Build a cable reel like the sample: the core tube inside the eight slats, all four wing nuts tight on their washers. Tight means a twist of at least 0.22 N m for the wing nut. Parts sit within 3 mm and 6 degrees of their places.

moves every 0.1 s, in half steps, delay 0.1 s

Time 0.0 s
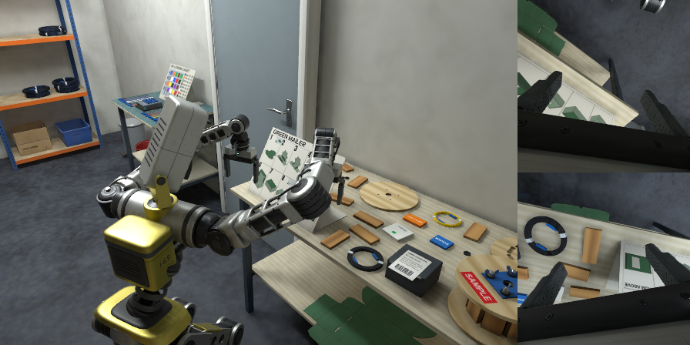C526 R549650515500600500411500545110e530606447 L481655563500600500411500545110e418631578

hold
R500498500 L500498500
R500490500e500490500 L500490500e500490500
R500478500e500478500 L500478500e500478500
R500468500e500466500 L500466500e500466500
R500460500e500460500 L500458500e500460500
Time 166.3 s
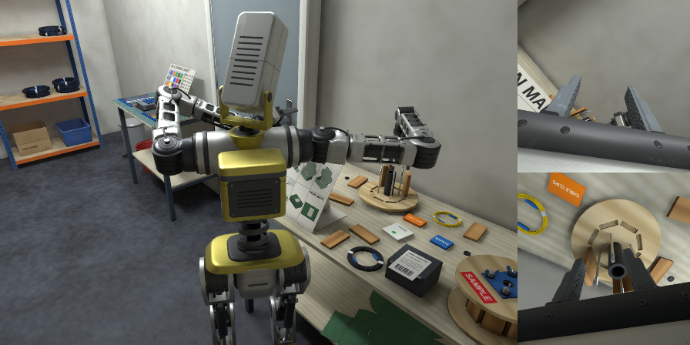C526 R634653575505600503402504521053e619603502 L531604600579500562541426447062e421577565

R500500481501530498500
R501500479501532498500
R501500479501532498500
R501500479503532499500
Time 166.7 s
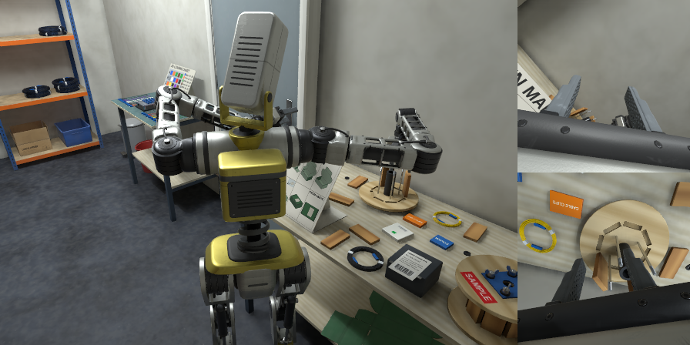C526 R634653570507600503410505544053e619604498 L531604600579500562541426447062e421577565

R500502478503532499500
R500500478501532498504e495510482
R500498478501532498500
R500500481503532499497
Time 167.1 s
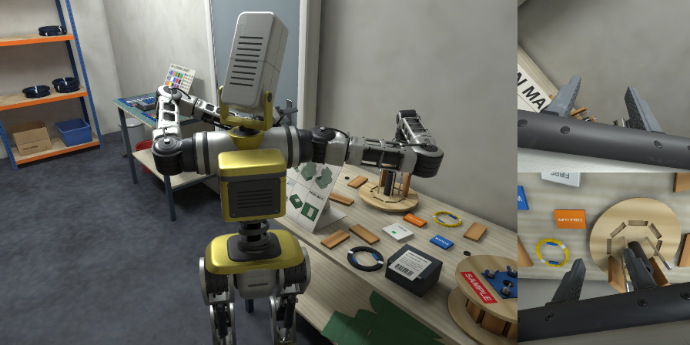C526 R634653566509600502423505564058e618606494 L531604600579500562541426447062e421577565

R500502478501532498500
R500500481501532498500
R500500481501532498500
R500500478503530499500
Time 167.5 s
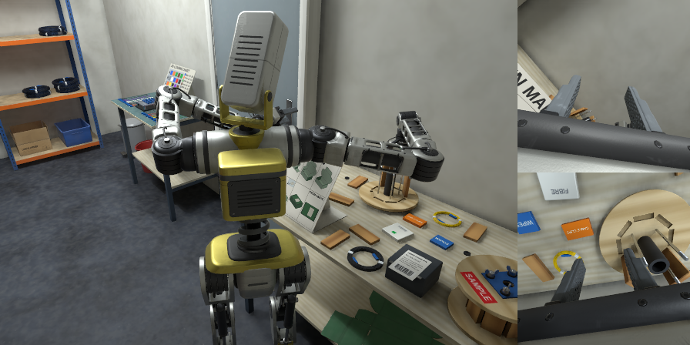C526 R634653561510599501441505581055e617606490 L531604600579500562541426447062e421577565

R500500478503532499500
R500500478501532498500e494510484
R500500478501532498500e493512486
R501500477501532498500
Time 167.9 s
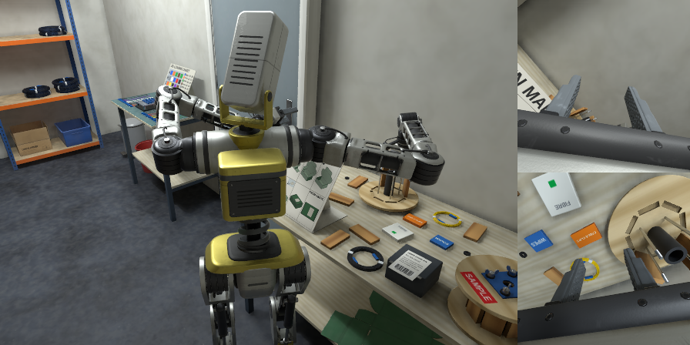C526 R634653557512599501462504592055e615607486 L531604600579500562541426447062e421577565

R501500479503532499500
R501500479503532499500
R501500479501532498500
R501500479501532498500
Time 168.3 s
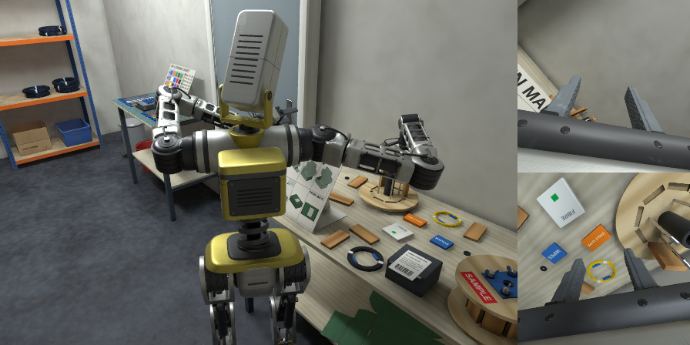C526 R634653552512599499485502599055e614609483 L531604600579500562541426447062e421577565

R500500478501532498500
R500502478501532498504e495488482
R500502478503532499500e495486482
R500500478503530499497e494496484
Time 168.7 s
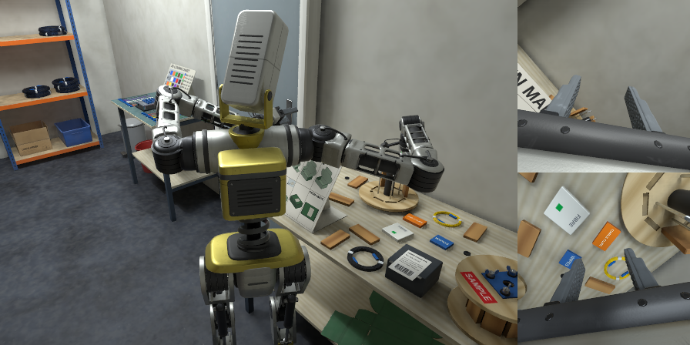C526 R634653548513599497509502600059e612608479 L531604600579500562541426447062e421577565

R498500477503530499500
R499504473502530501500e490492479
R497514465502530501500e485482469
R494522453502528501500
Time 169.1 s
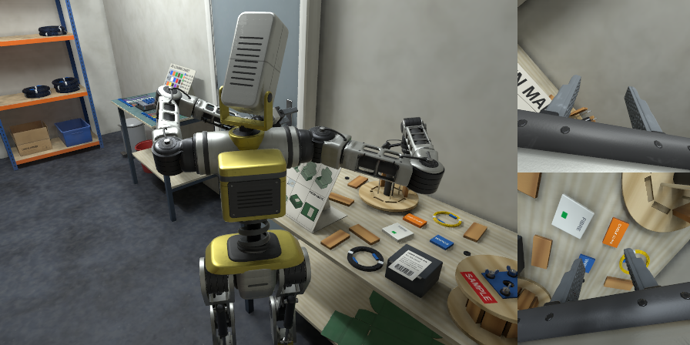C526 R634653543513599496532500595056e610607475 L531604600579500562541426447062e421577565

R492530442502528501500
R491536437502526504500
R489540433502526504500
R487536435502524504500
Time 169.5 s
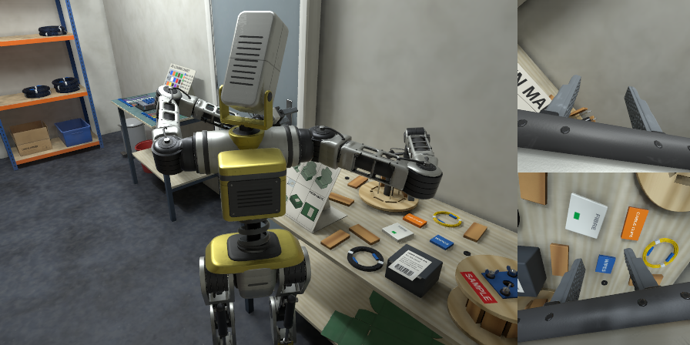C526 R632660531510599495551499586056e604606465 L531604600579500562541426447062e421577565

R489530447501518503500e473442464
R493524460501514503500e491380487
R496518466502512501500e497366505
R495516468502512501500e496392517
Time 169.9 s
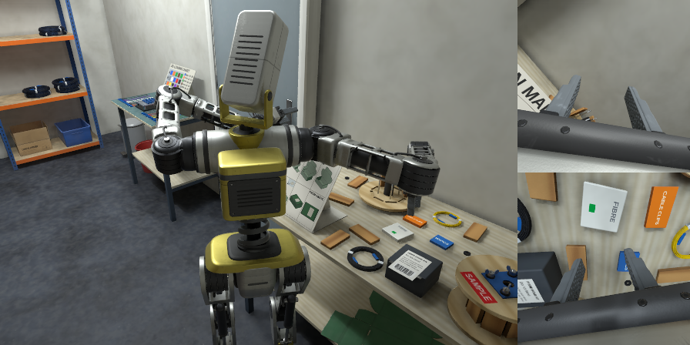C526 R630666519507600495563499578056e598595458 L531604600579500562541426447062e421577565

R492524457502516501500e496396528
R489536443502522504500e494406534
R490536439502522504500e494430532
R491532444503520502500e498456525
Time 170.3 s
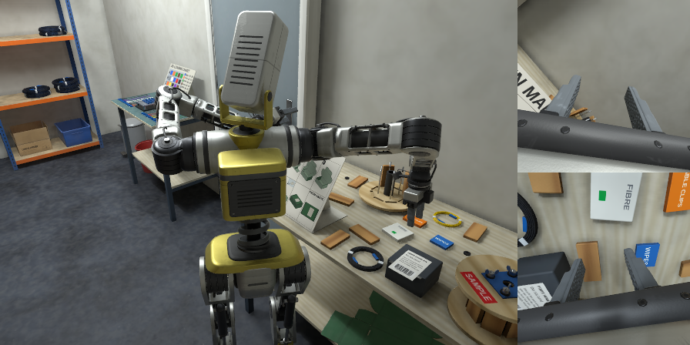C526 R628672510505600495572500570056e598572463 L531604600579500562541426447062e421577565

R494526458502516501500e501476517
R497518472502510501500e502488511
R497508486e501494506
R499502494500502500500
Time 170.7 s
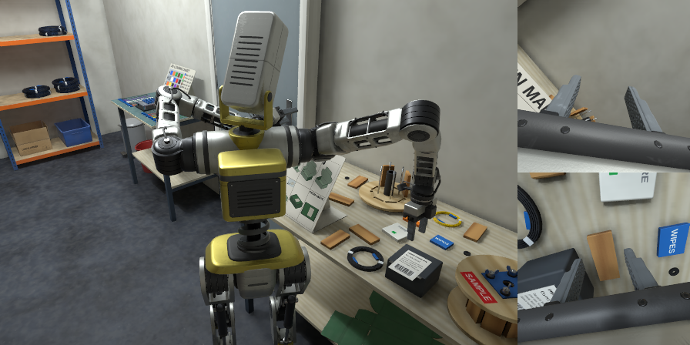C526 R627678501504600496580500561056e597566468 L531604600579500562541426447062e421577565

hold
hold
hold
hold
R500506500e505500508
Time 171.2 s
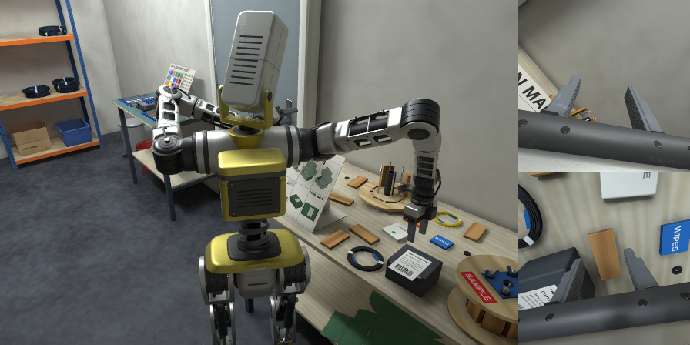C526 R627678500504600496580499560056e598566468 L531604600579500562541426447062e421577565

R500514500e512498518
R500524500e521498530
R500532500e529502540
R500544500e534510546
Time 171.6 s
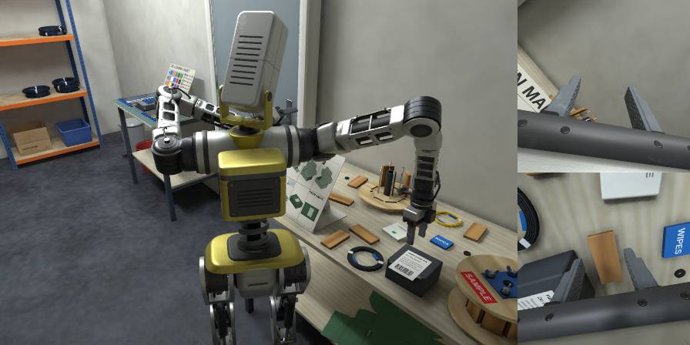C526 R627682500504600496580500560056e600565471 L531604600579500562541426447062e421577565

R500550500e535522542
R500550500
R499542502
R500530500
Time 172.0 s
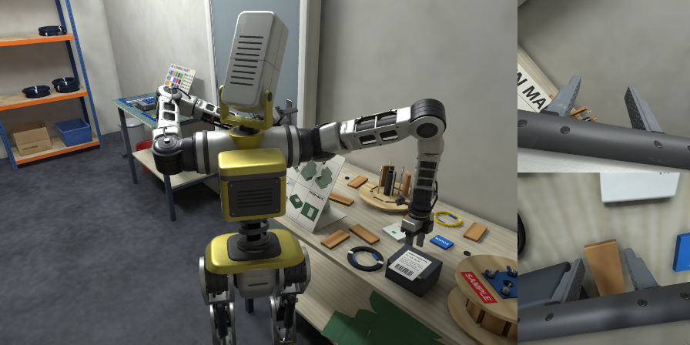C526 R627692500503600496580500560056e607570480 L531604600579500562541426447062e421577565

R501518498
R501508498
R500502500
hold
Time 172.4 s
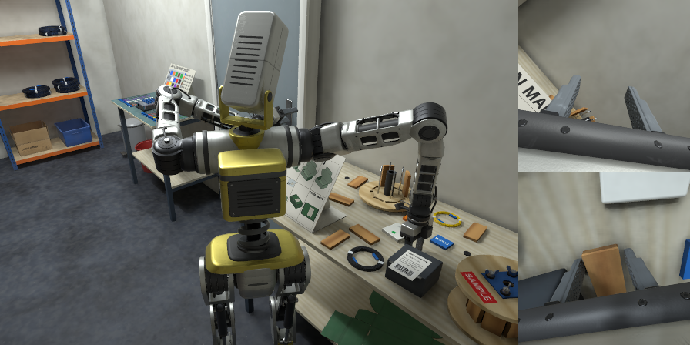C526 R627696500504600496580499560056e610573482 L531604600579500562541426447062e421577565

hold
R500500500500500500460
R500500500500500500460
R500500500500500500460
R500500500500500500490
R500500500500500500490
R500500500500500500490
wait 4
R499494502
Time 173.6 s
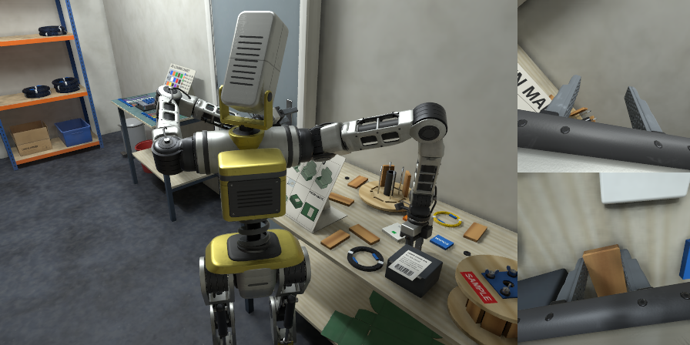C526 R627696500504600496580499560045e610573482 L531604600579500562541426447062e421577565

R499486502
R500472500
R502462501500498500500
R506454506500492500500
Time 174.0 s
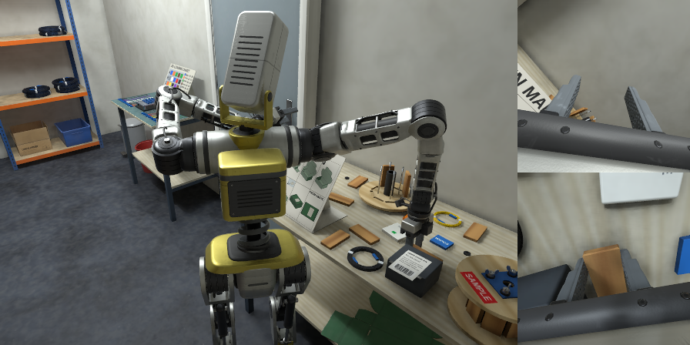C526 R627691500504600496580499560045e608570481 L531604600579500562541426447062e421577565

R506452513498488499500
R511456519498482499500
R513460525498476496500
R514462530498470496500
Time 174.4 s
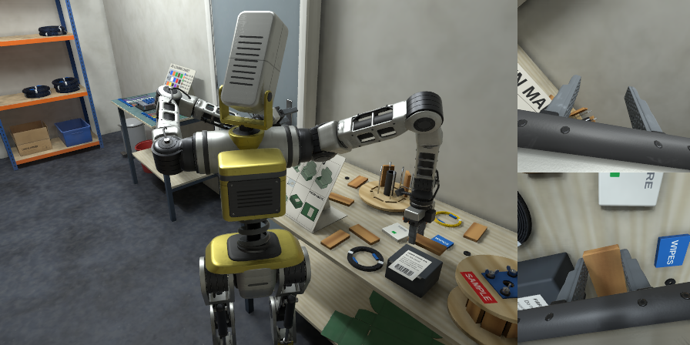C526 R629682503505600496573499568045e604564478 L531604600579500562541426447062e421577565

R514462533498468496500
R516462534498468496500
R519460534498468496500
R516462534497468498500e494494494
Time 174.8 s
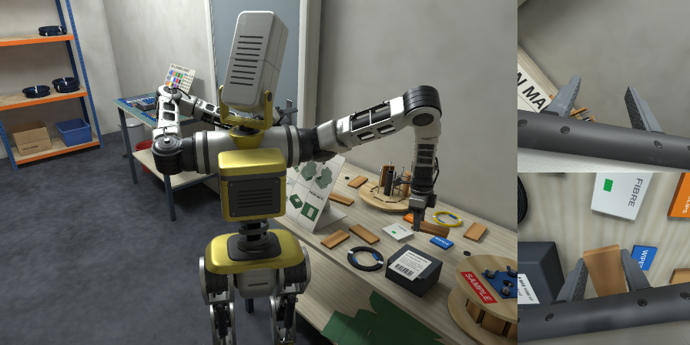C526 R632673510509599495555499584045e602561478 L531604600579500562541426447062e421577565

R516464534497470498500
R513466535498468496500
R509466537499468497500
R504468541499468497500
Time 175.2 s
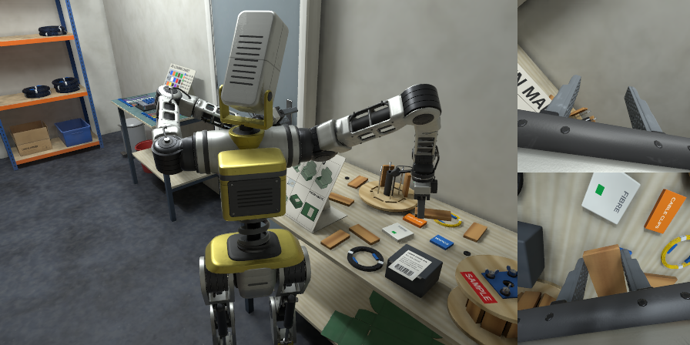C526 R635665518512599496533500594045e601559478 L531604600579500562541426447062e421577565

R501472543499468497500
R494476546500468500500
R490476546500468500500
R488474545500468500500
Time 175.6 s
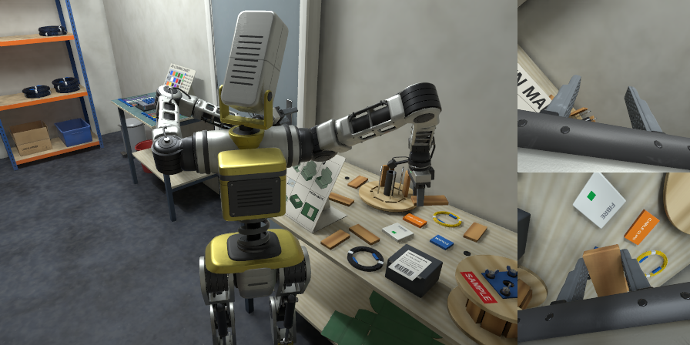C526 R635659527514599499510500599045e601559479 L531604600579500562541426447062e421577565

R488474545500468500500
R490476546500468500500
R488478547500468500500
R487478549500468500500
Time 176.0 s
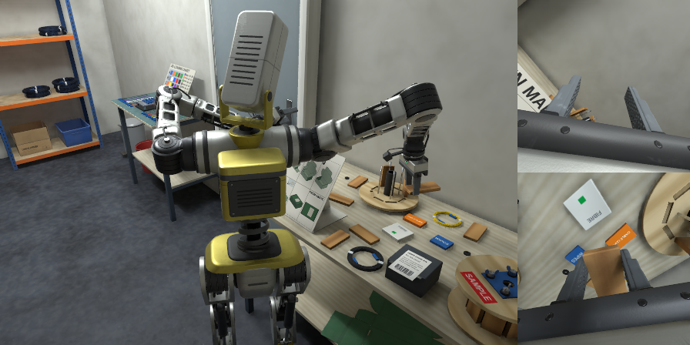C526 R632654537514599502486500599045e602559480 L531604600579500562541426447062e421577565

R487476549500468500500
R488474547502468501500
R488474547502468501500
R488476547500468500500
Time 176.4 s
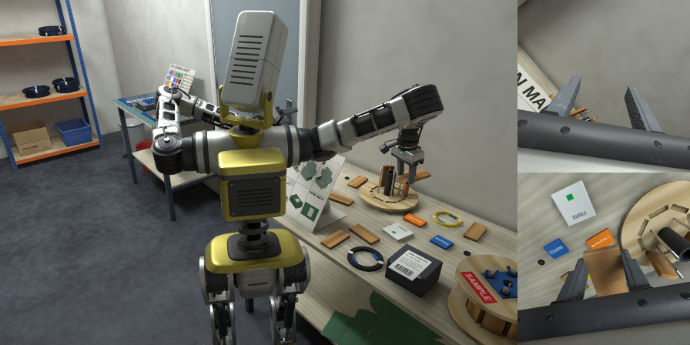C526 R630649547513599505463500593045e604560483 L531604600579500562541426447062e421577565

R487478546500468500500
R490476546500468500500
R490476546500468500500
R487478546500468500500
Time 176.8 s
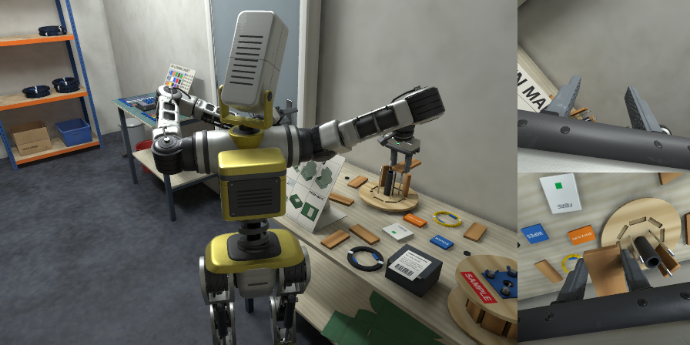C526 R627643557511599508441500581045e607562486 L531604600579500562541426447062e421577565

R486478548500468500500
R487478549500468500500
R488478547502468501500
R485476545503468499500
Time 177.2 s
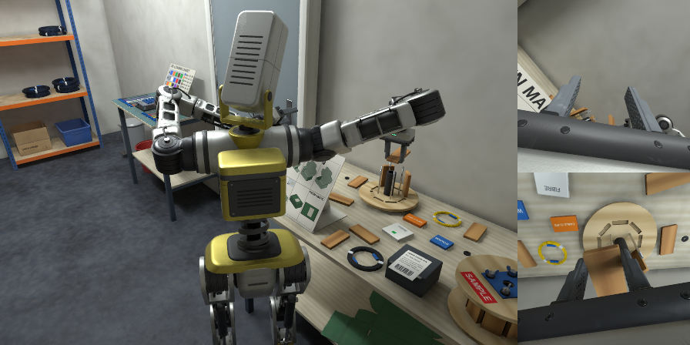C526 R624639568509599510424500565045e610565492 L531604600579500562541426447062e421577565

R479476544504470498500
R470476543506470499500
R462476544507468500500
R457474544510468499500
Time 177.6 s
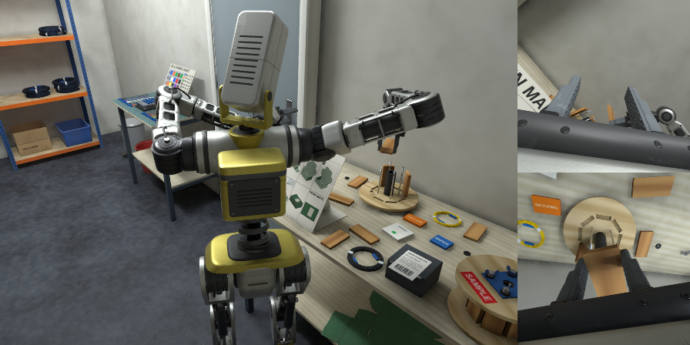C526 R619633577506599515411499545045e613569497 L531604600579500562541426447062e421577565

R455474544510470499500
R453472543510470499500
R452474541510470499500
R453474539512470500500
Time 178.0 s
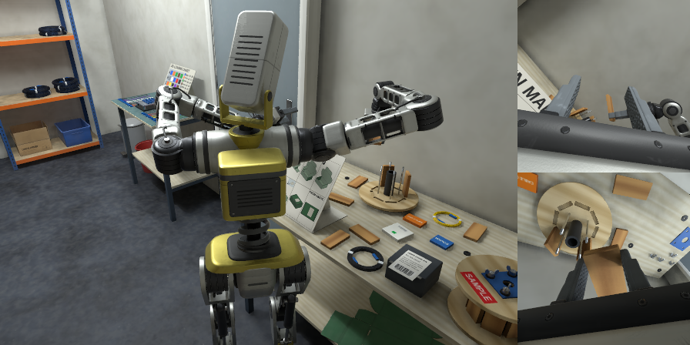C526 R609628586503597523403497524045e615572501 L531604600579500562541426447062e421577565

R454474542510470499500
R453474543510468499500
R453474543510468499500
R451474542510470499500
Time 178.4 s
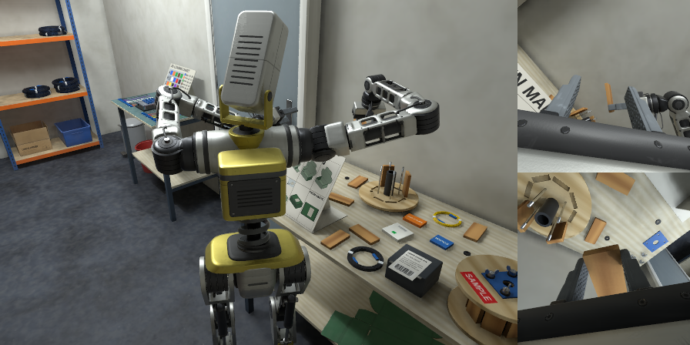C526 R599622595497595530400497500045e617577508 L531604600579500562541426447062e421577565

R451476542510470499500
R451476542510470499500e505572565
R452474541512470500500
R451478532512470500500
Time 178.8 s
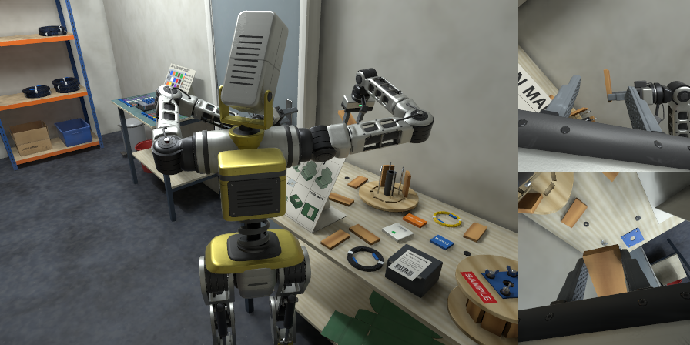C526 R589617604490593536403498477045e619589520 L531604600579500562541426447062e421577565

R446480525513472501500
R437486512514476504500
R432492499516478508500
R428496489518480509500
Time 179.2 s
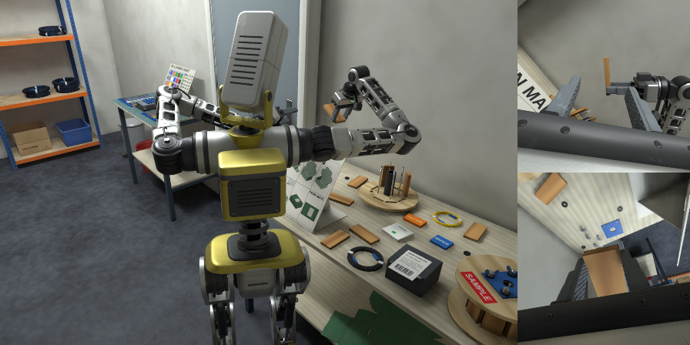C526 R577613609480589542409499459045e616604533 L531604600579500562541426447062e421577565

R428496482518484509500e516434446
R423498479518484512500e513402432
R421498475517482514500e506420442
R424498474517484514500e501458465
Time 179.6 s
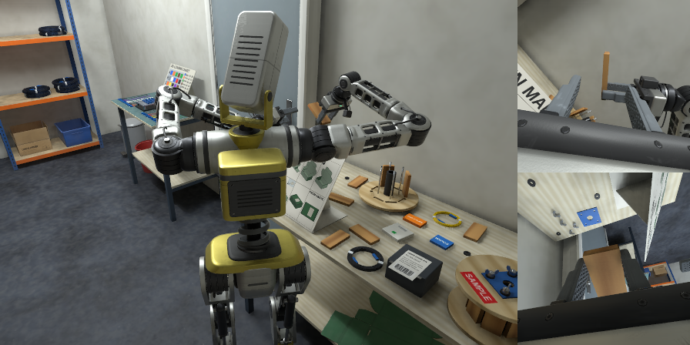C526 R561613605469581550415500447045e619593523 L531604600579500562541426447062e421577565

R425498476516486513500
R433498475512488510500
R442500475510490507500
R451500473
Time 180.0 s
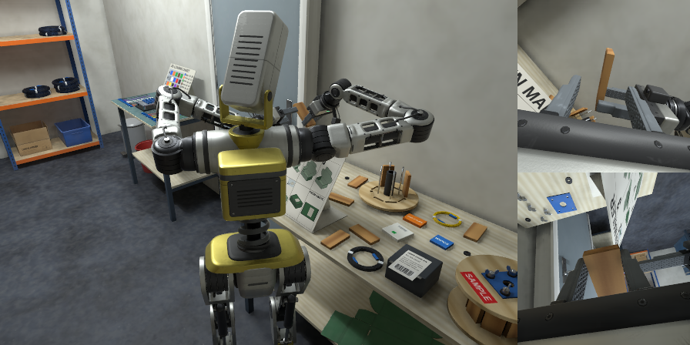C526 R546612599458572555421500439045e619588519 L531604600579500562541426447062e421577565

R456498472
R464498474
R470498476e494554539
R479500481502500501500e491544532
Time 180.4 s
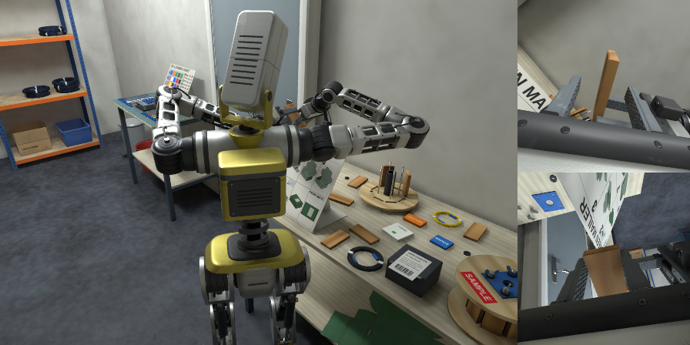C526 R537612594456571555422500438045e618595525 L531604600579500562541426447062e421577565

R484500487e492532523
R493502493
R497500498
hold
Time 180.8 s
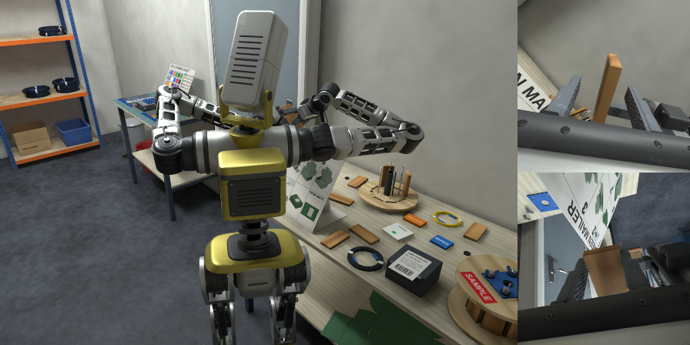C526 R534612591456570556422500438045e617602530 L531604600579500562541426447062e421577565

hold
L500500500500500500460
R500500500 L500500500500500500460
L500500500500500500460
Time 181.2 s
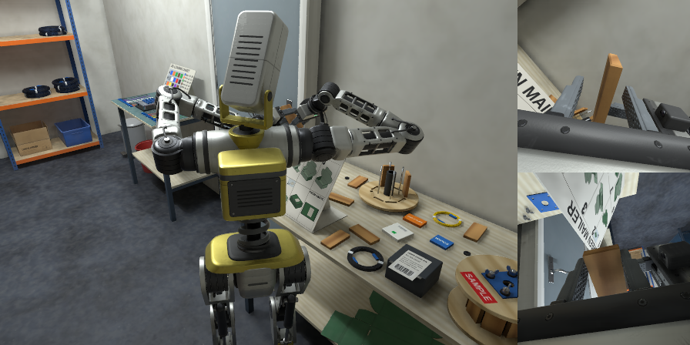C526 R534612591456571556422500438045e617602530 L531604600579500562541426447039e421577565

L500500500500500500476
hold
hold
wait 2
R500500500498500499519
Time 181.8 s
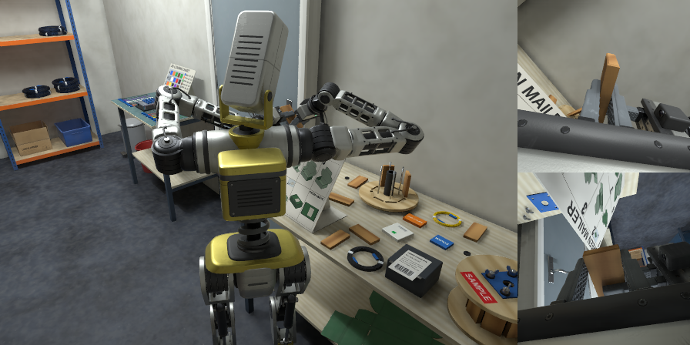C526 R534612591456570556422500438045e617602530 L531604600579500562541425448011e421577565

hold
hold
hold
hold
hold
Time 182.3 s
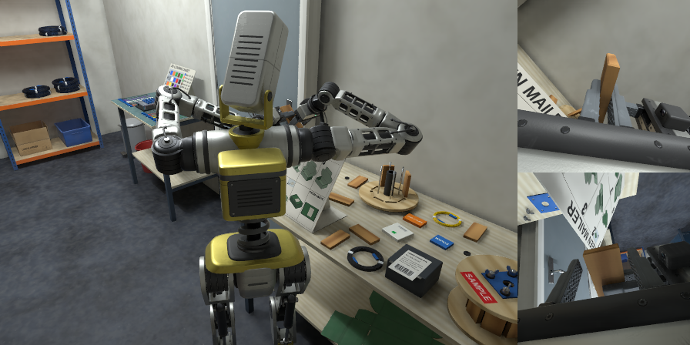C526 R534612591456571555422500438064e617604532 L531604600579500562541426447011e421577565

R501498498 L500500500497500498500
R501494498 L500500500492500495500
R502492497498500499500 L500498500484500487500
R502490497 L500498500479500481500
R502488497497500498500 L500500500474500478500
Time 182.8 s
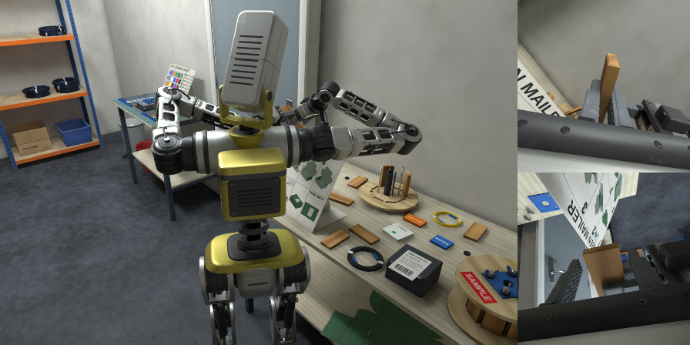C526 R534611591457571555422500438064e616604532 L531604600579500562538421452011e420579566

R503484495 L500500500470500476500
R503484495497500498500 L500500500469500475500
R503484495497500498500 L500500500467500474500
R503484495497500498500 L500500500467500474500
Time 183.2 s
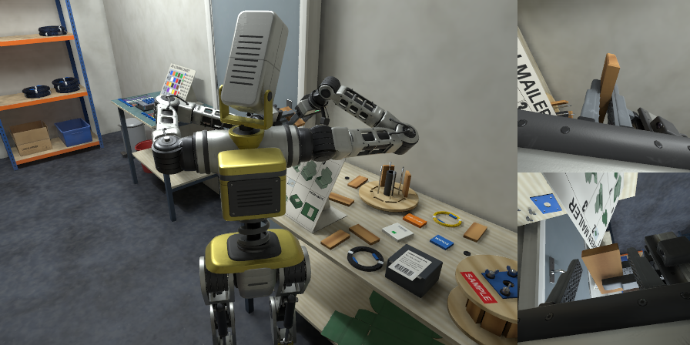C526 R535608590458573553422500438064e615605536 L531604600579500562523407471011e418586567

R503484495497500498500 L499500502469500475500e490530501
R505484496498500496500 L498500499469500475500e493528500
R504484498498500496500 L498500499469500475500
R501484498497500498500 L500498500469500475500
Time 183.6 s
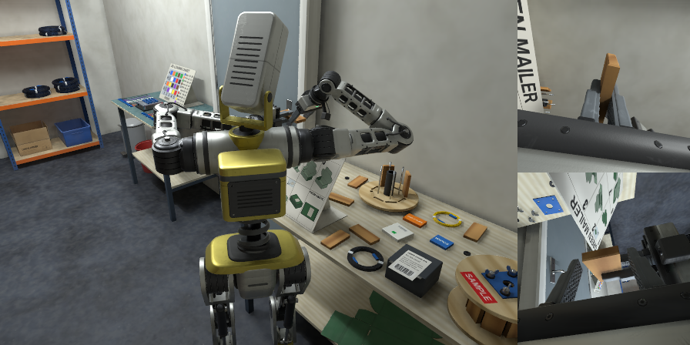C526 R536605589459575552422500438064e613606541 L531604600579500562504400495011e416593567

R498484499497500498500 L500500500469500475500
R499484502497500498500 L500500500469500475500
R497484505495500497500 L501500498467500474500
R496486507 L501500498468500472500
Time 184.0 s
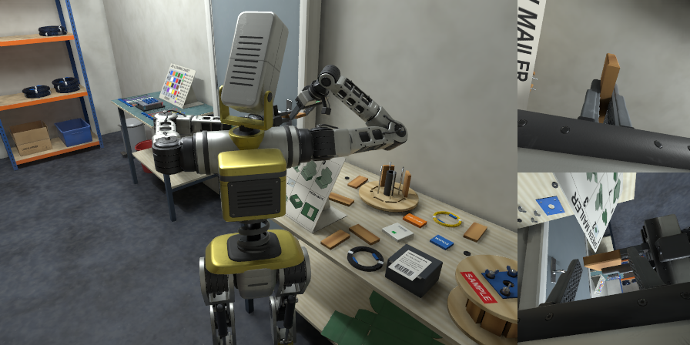C526 R536601589460577550422500438064e610606546 L531604600579500562486403519011e416601567

R495488508498500496500 L500500500470500473500
R495488508498500496500e485488524 L502500501469500475500e502530497
R492486509497500498500e487484520 L502500501469500475500e502526497
R492488509497500498500e488484518 L501500498469500475500
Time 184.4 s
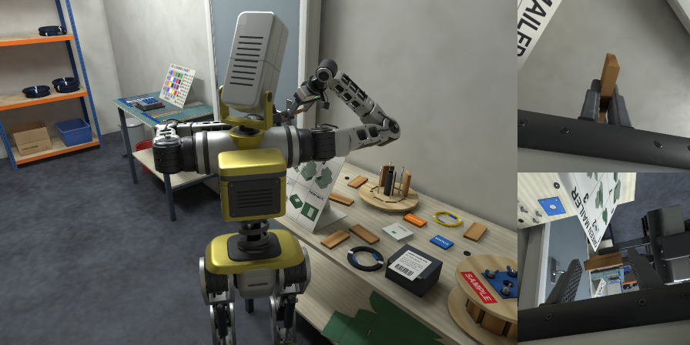C526 R535598590462579548422500438064e606605553 L531604600579500562468415541011e416609566

R493490507495500497500e489484517 L500500500469500475500
R495490508e492484512 L500498500472500477500
R496490507498500499500e493484507 L500498500477500480500
R497492505498502499500e496488507 L500500500483500486500
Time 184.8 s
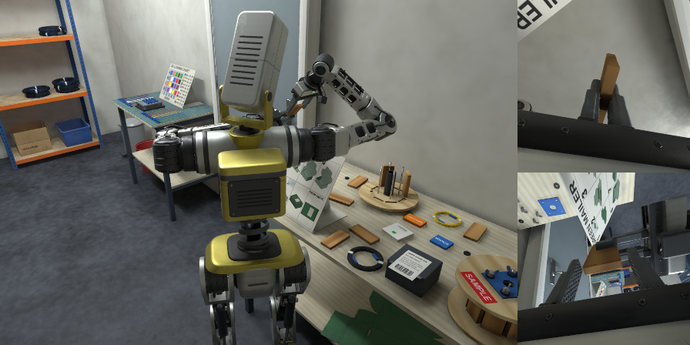C526 R533596592464581545422500438064e604601556 L531603600579500562454433558011e417616565

R498494503e500486500 L500500500489500491500
hold
L500498500498500499500
hold
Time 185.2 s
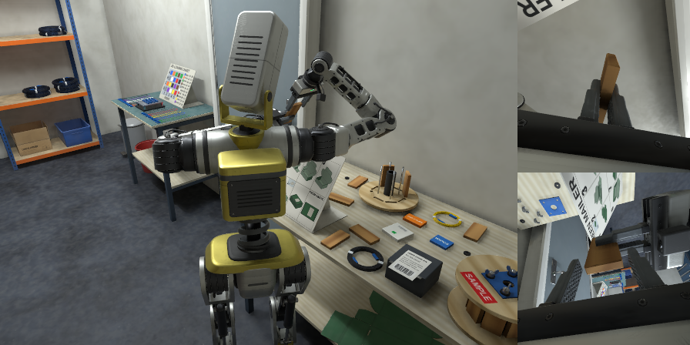C526 R533594593464582545421500438064e604599557 L531604600579500562449443564011e417619564

hold
R500500500500500500460
R500500500500500500460
R500500500500500500460
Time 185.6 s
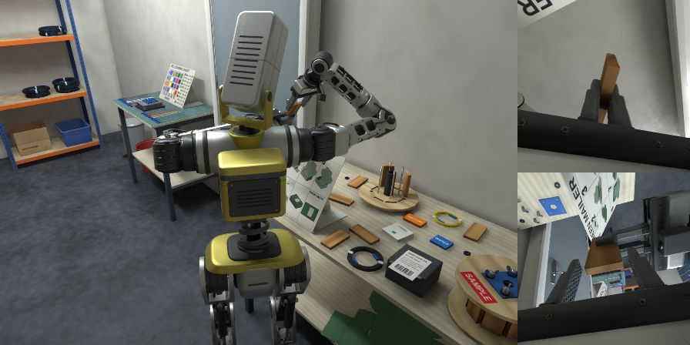C526 R533594593464582545421500438057e604599557 L531604600579500562449443564011e417619564

R500500500500500500490
R500500500500500500490
R500500500500500500490
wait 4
L500500500500500500540
L500500500500500500540
L500500500500500500540
L500500500500500500540
L500500500500500500540
L500500500500500500537
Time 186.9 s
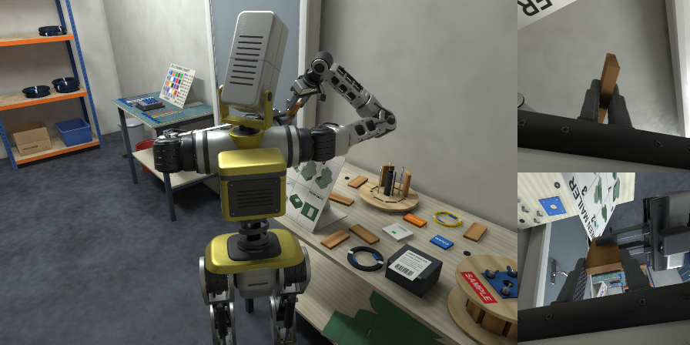C526 R533594593464582545421500438045e604599557 L531604600579500562449443564025e417619564

hold
hold
hold
hold
R504500505
